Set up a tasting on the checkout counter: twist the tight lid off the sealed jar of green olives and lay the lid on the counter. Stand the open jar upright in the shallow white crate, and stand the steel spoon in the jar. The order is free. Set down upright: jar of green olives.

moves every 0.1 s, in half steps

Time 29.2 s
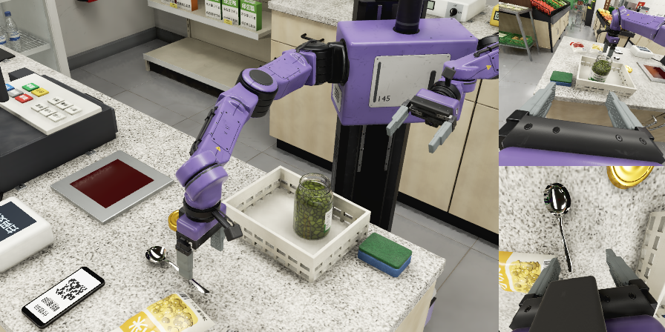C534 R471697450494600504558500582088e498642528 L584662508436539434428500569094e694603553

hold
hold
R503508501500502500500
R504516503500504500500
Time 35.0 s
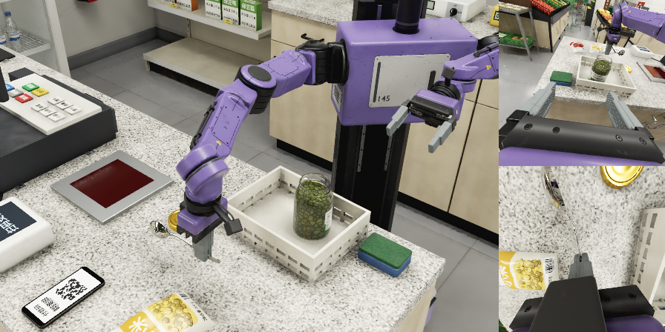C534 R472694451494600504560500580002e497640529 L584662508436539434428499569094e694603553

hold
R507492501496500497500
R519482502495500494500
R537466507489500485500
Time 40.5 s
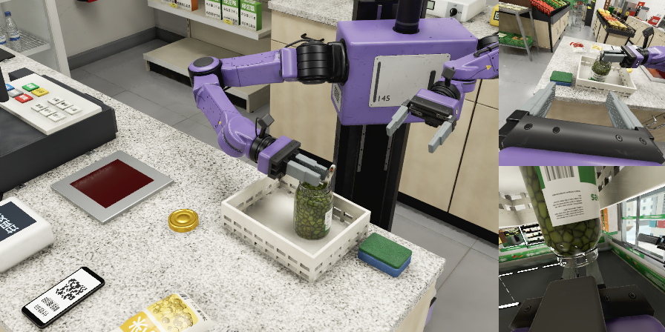C534 R533668481580510441559500581019e466662594 L584662508436539434428500569094e694603553

R492486506
R482472513
R475456518
R468438522
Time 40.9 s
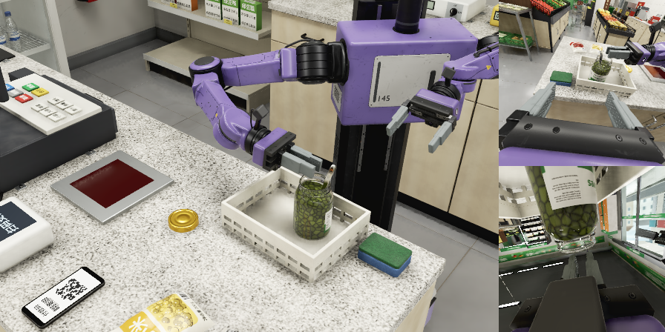C534 R531664483580510441559500581019e467663596 L584662508436539434428499569094e694603553

R466424522
R466416522
R471416523500500500540
R476432520500500500540
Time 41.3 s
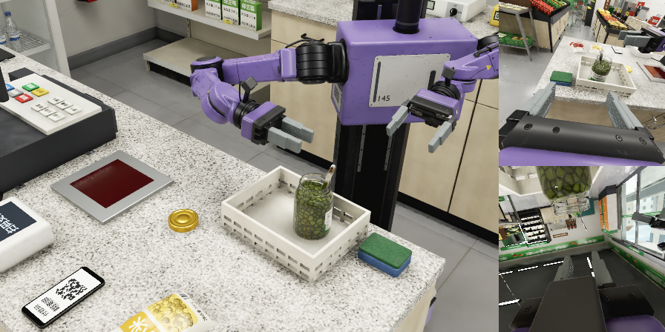C534 R524648487580511441559500581053e467663600 L584662508436539434428499569094e694603553

R483450515500500500540
R490474507500500500535
hold
R500498500
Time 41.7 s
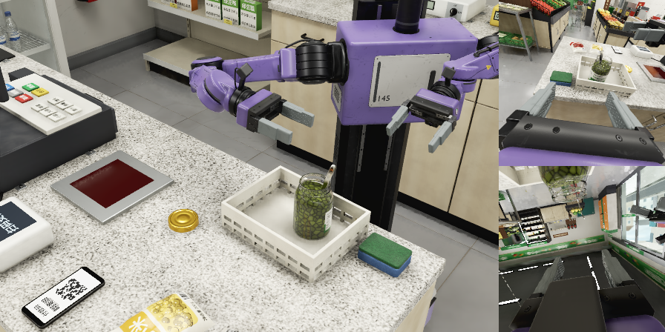C534 R522644489580511441559500581090e467663600 L584662508436539434428499569094e694603553

hold
hold
hold
hold
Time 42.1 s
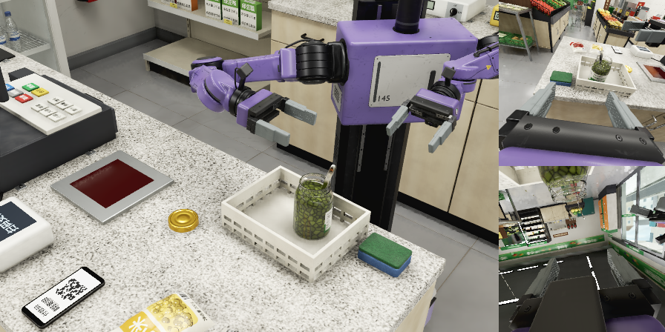C534 R522644489580511441559500581094e467663600 L584662508436539434428500569094e694603553

hold
hold
hold
hold
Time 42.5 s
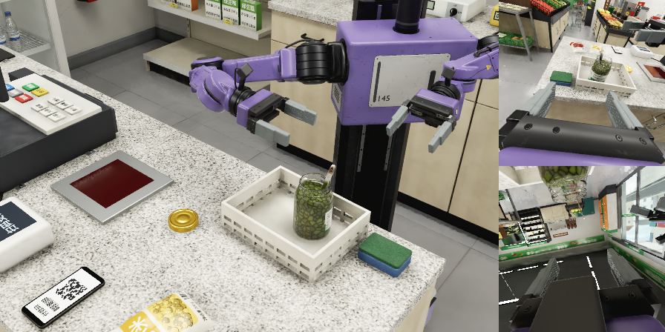C534 R522644489580511441559500581094e467663600 L584662508436539434428500569094e694603553

done
